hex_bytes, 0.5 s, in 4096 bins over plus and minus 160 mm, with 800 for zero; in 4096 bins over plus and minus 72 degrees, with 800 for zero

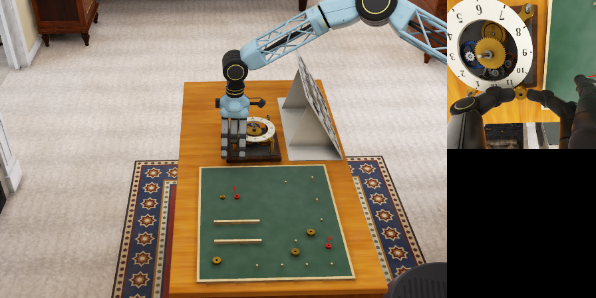R 29 1115 1528, 0 100 0, -7 0 -100, 19, tips 0 -23 157, 30 108 169, 0 19 159, -30 109 169. Camera 1205, -1 61 79, 100 1 0

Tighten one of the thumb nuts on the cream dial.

8047F97FA7FF809D68F9080080080080077B8478008008008007CC824
